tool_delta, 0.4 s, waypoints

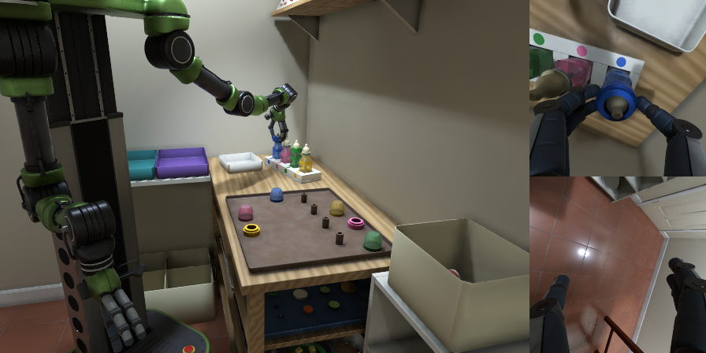R -268 520 553, 46 73 -50, 50 -68 -54, 126, tips 0 -75 146, 12 74 147, -12 74 147. L 66 403 1799, 1 100 1, -61 0 79, 46, tips 0 31 145, 12 -31 147, -12 -32 147. Base. Camera 1350, 0 32 95, 100 0 0

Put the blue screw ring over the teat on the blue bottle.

Ri500500500m500500500 L498500502500500500485t500488498i500510498m500511498 B500500500
